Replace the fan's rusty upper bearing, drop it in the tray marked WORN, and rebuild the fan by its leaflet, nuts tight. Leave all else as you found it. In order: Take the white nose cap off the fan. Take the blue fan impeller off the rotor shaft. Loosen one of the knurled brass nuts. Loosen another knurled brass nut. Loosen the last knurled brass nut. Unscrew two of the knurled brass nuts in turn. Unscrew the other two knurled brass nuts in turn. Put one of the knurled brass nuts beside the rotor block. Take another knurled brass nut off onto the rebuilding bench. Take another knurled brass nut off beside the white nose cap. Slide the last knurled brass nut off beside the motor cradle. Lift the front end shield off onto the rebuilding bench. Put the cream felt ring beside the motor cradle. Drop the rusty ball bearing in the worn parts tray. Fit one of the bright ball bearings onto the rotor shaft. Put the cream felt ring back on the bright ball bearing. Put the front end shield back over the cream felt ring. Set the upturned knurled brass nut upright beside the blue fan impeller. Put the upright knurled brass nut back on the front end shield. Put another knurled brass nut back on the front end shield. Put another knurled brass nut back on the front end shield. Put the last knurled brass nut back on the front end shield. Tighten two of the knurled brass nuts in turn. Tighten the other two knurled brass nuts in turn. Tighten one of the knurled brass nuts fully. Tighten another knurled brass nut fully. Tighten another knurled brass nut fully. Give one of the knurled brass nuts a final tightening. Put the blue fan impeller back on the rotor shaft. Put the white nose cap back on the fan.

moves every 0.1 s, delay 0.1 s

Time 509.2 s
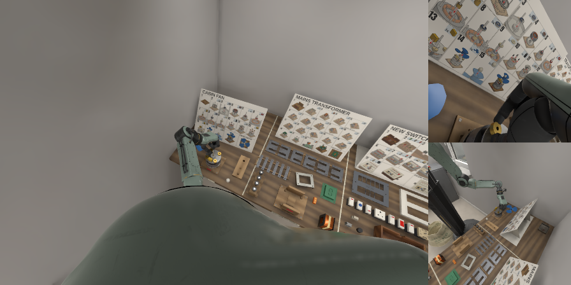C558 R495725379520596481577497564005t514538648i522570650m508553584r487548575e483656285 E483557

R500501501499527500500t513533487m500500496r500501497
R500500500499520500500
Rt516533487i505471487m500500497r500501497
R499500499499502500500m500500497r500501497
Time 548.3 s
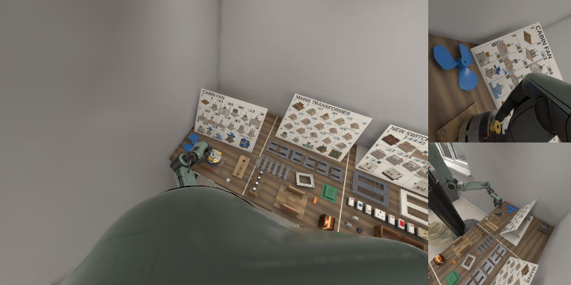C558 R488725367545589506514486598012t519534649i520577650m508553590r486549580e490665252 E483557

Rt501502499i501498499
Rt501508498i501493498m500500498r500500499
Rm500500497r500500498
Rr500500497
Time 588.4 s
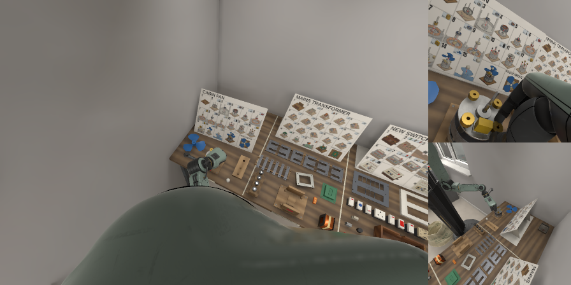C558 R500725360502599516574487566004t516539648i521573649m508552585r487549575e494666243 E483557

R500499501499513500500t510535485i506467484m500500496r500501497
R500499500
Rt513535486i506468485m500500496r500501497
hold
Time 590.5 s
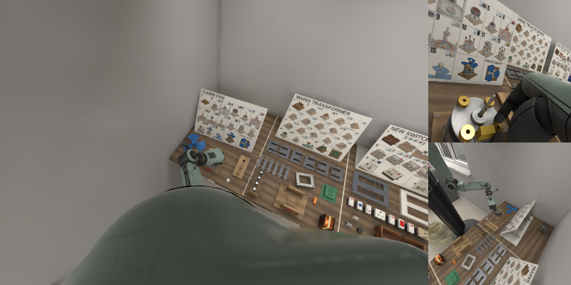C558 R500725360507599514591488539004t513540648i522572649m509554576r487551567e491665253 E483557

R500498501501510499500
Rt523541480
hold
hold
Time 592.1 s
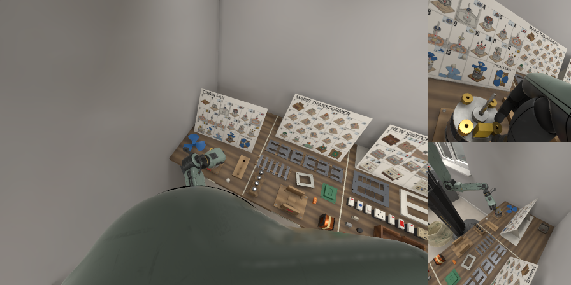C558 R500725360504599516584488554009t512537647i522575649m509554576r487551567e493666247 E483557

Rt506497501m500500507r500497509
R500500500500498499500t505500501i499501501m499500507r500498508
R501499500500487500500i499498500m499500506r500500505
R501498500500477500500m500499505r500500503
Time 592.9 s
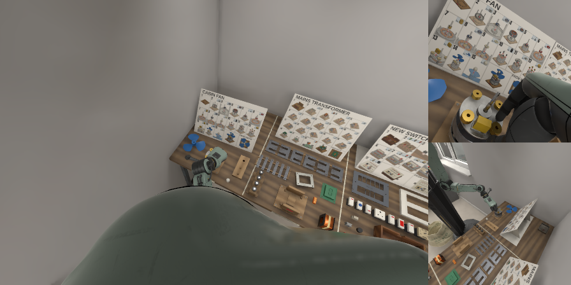C558 R500725360499599515558488581015t519533649i520580650m508553589r487548579e494666239 E483557

hold
Rt500504500i500494500
Rt500500499i500499500
Rt502517495i503483494m500500498r500500498
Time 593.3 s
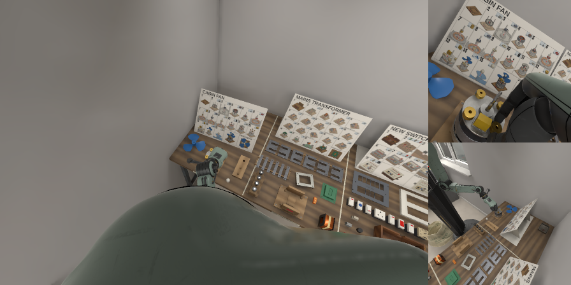C558 R500725360498599516552488585008t519536649i521575651m508553590r487548579e494666237 E483557

Rt504532488i506468486m500499496r500500496
Rt505541481i508460478
R499500500500505500500i507461479m500500496r500500496
R499500500500514500500t506541481i508460479m500500496r500500497
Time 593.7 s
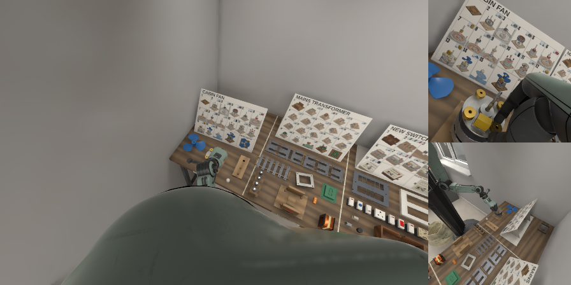C558 R500725360498599516552488585005t519539648i521572650m508552586r487548576e494666237 E483557

R499500500500521500500m500500496r500500497
R499500501500522500500m500500496r500501497
R499500501500522500500
R500500500500522500500t513540482m500500496r500501497
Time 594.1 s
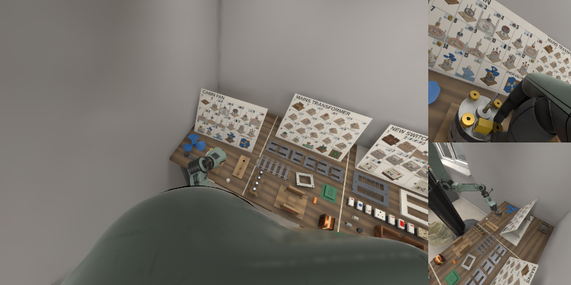C558 R500725360502599516573488568003t514540647i522572650m508552582r487549572e494666242 E483557

R500500500500516500500
R500499500499507499500t517540482m500500497r500501497
Ri507462480m500501498
R501500499
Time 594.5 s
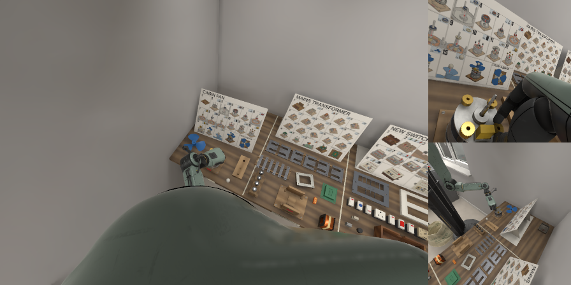C558 R500725360505599515586488550003t511540647i523571650m508553578r487550569e492666249 E483557

Rt519540481m500501498r500502499
R501500499500492500500
R501500498500480500500
R502500498501475500500t513530489i505472488
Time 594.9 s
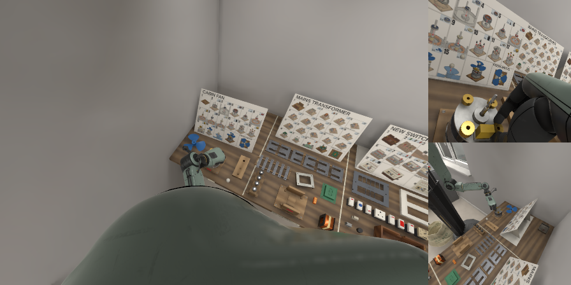C558 R500725360505599515583488554004t513540647i522571650m508554576r487552567e493666248 E483557

R502500499501484500500t501509497i501491497m500500501r500499500
Rt495500500i501500500
R500500500500499500500t494500499
Rt496500499i501500499
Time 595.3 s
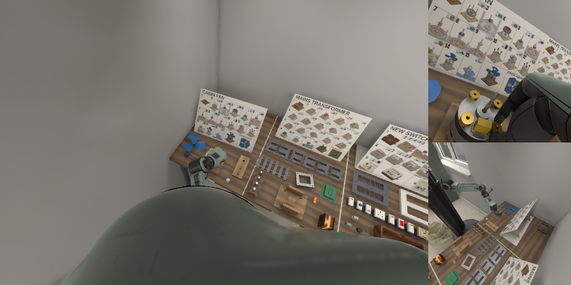C558 R500725360501599516568488572007t516538648i521573650m508554576r487551567e494666242 E483557

Rt498500499i500500499
Rt499498499i499502499
Rt502494500i499505500m500498503r500499504
Rt504496501i498506500m500498505r500499506
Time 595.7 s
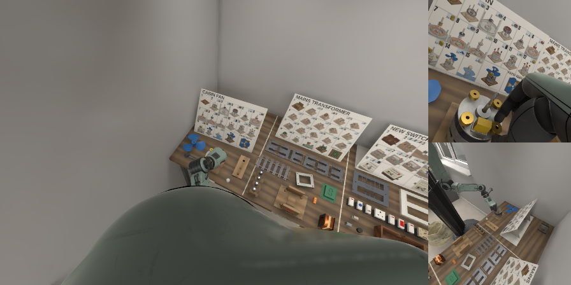C558 R500725360501599515568488572009t512537647i522575649m508554576r487551567e494666241 E483557

Rt506498502m500499509r500499506
Ri499501500r500499507
R500499500m500500505r500499506
R500496500m500501504r500499505
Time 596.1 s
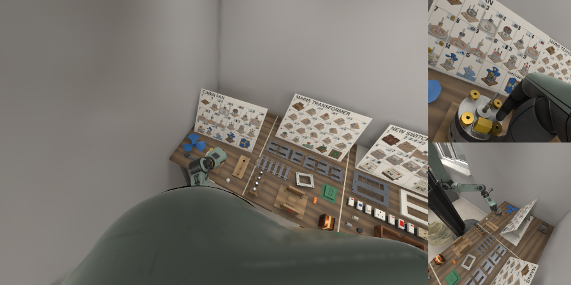C558 R500725360501599515568488572015t518533649i520581650m508552584r487550574e494666241 E483557

R500486500t501500500m500500503
R499475504499500499500m500500503
R495469518493497494500m500500502r500500501
R490469531486495489500
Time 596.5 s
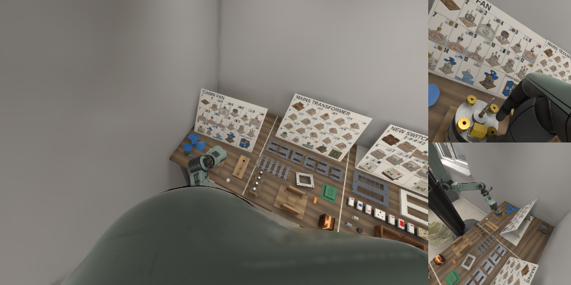C558 R500719361502599515568488572014t519533649i520580650m508552588r487549579e494666242 E483557

R488476536482494486500
R487484535481494485500
R490497527486495490500
R494511517493498495500
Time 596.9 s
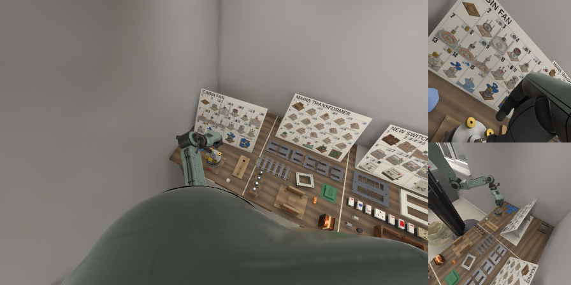C558 R496709373520598492560494580014t519533649i520580650m508552589r487549580e488662267 E483557

R498521508
R499525504
R499523502
R499516501
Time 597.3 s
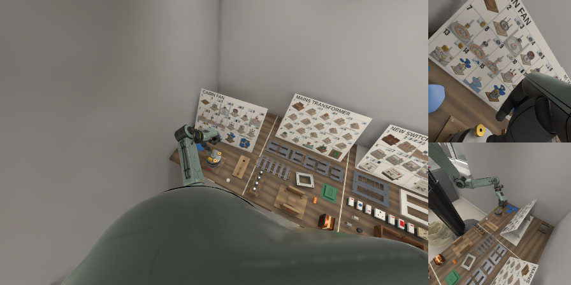C558 R495716379525596486558497581014t519533649i520580650m508552589r487549580e486660276 E483557

R500508501
hold
R500499499
hold
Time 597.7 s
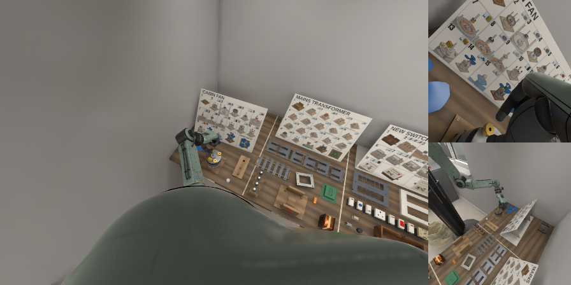C558 R495721379525596486558497581014t519533649i520580650m508552589r487549580e486660276 E483557

hold
hold
hold
R500501501
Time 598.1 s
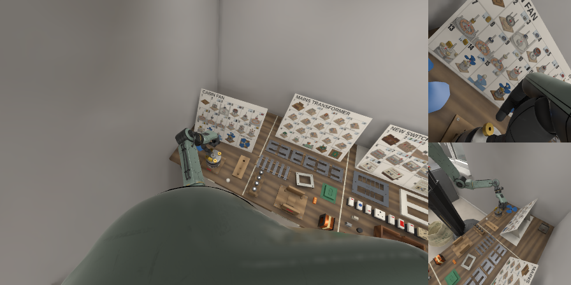C558 R495721379525596487558496581014t519533649i520580650m508552589r487549580e486660275 E483557

hold
hold
R499503500500499500500
R499507500
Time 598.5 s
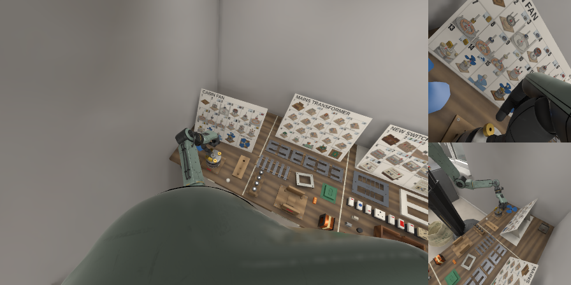C558 R495721379525596487558496581014t519533649i520580650m508552589r487549580e486660276 E483557

R499510500
R500509500t500503500
R500505500t500506500i500497501
R500502500
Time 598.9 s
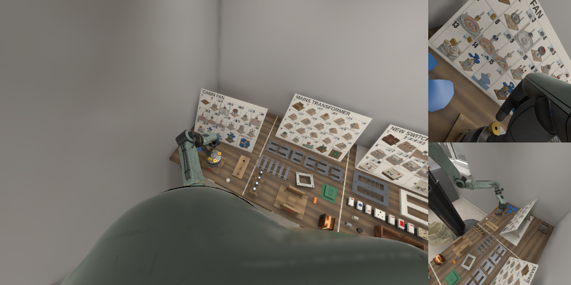C558 R494725379525596487557497582014t519533649i520580650m508552589r487549580e486659276 E483557

Rt501506499i501496500
Rt501502500i501494500
Ri501494500
Ri500495500
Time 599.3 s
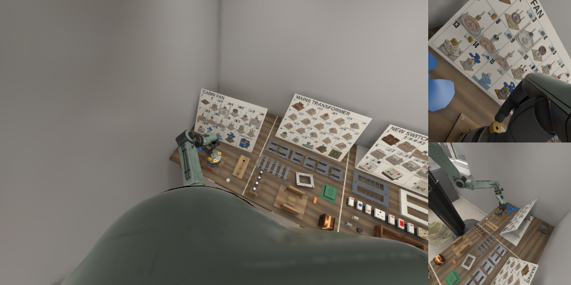C558 R494725379525596487557497582008t518537649i521576650m508552589r487549580e486659277 E483557

Rt503517495i502486495m500500498r500500498
Rt505533487i505472487m500500496r500500496
Rt507545479i508461479
R500501500500501500500m500500496r500500496
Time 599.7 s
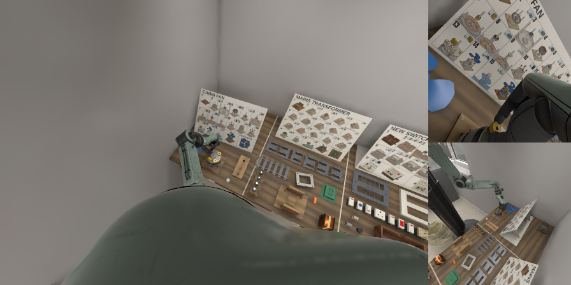C558 R494725379525596487557497582005t518539648i521572650m508552587r487549577e486659276 E483557

R501501501500509500500i508461480m500500496r500500497
R501500502500518500500t508540482i507464482m500500496r500500497
R501500502500522500500t508536485i506467485m500500496r500500497
R501500502500522500500t510533487i505471487m500500496r500501497
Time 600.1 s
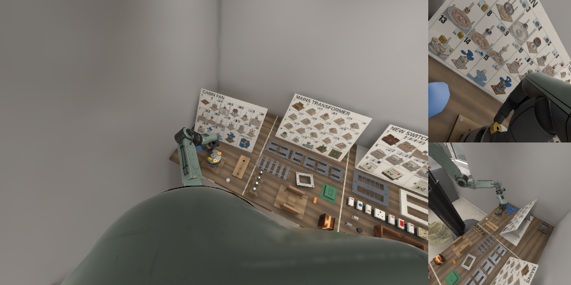C558 R494725380522596483571496570004t514539648i522572650m508552582r487549573e484657281 E483557

R501500500500514500500t510526491i503479492m500500496r500501497
R501500499t511526491m500500497r500501497
Rt510524492i502481493m500501497r500501497
Rt510528490i503477491
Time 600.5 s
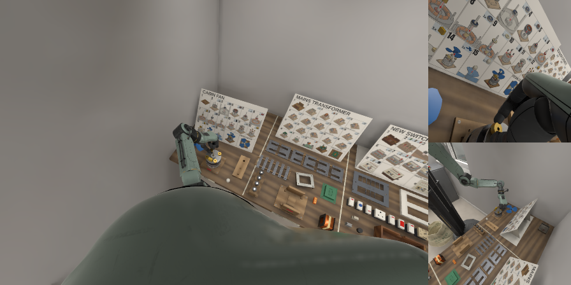C558 R494725379519596480582496558005t515539648i522572650m509553578r487550569e482654288 E483557

Rt510532487i505473488m500501498r500501498
Rt510536485i506469486r500501499
R500500501500504500500t511542481i507463482
R501500501500510500500t512543479i508462480
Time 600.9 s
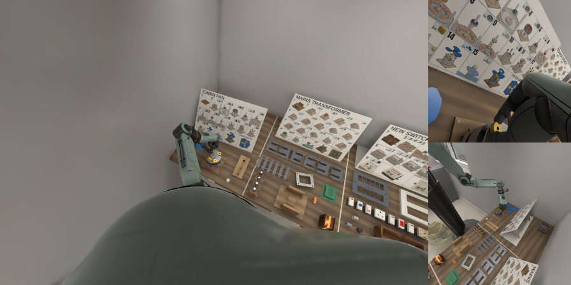C558 R494725379518596480582496557005t516539648i521572650m509554575r487551567e482654288 E483557

R501500501499511500500t511541481i507464482
R500500501499506500500t511537484i505468485
Rt512531488i504475490m500501499r499501499
Rt512524492i502482494
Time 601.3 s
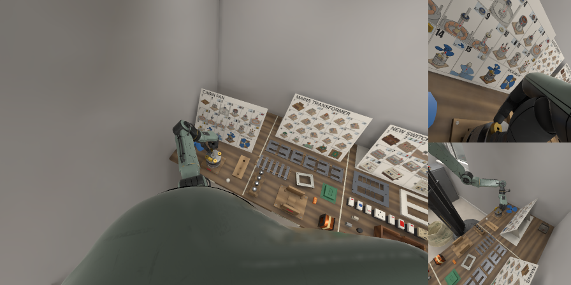C558 R495725379516596477588496547005t514539648i522572649m509554575r487551567e481651293 E483557

Rt512528490i502478491
R500500500500504500500t511526491i502479492
R500500501500510500500t511530489i504475490m500500501r500500501
R501500501500511500500t512534486i505471488
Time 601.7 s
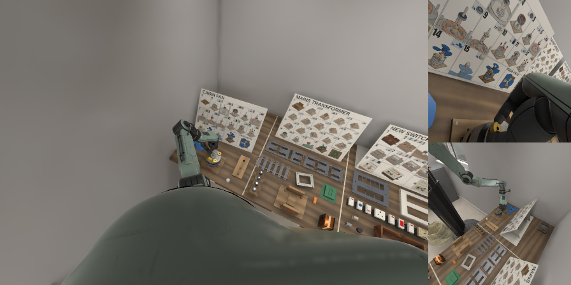C558 R494725379515596477590496544006t516539648i521572650m509555574r486552566e481650294 E483557

R501500500500506500500t512538483i506468485
R500500500t513542480i507464482
Rt513543479i505462480
Rt514543479m500499500
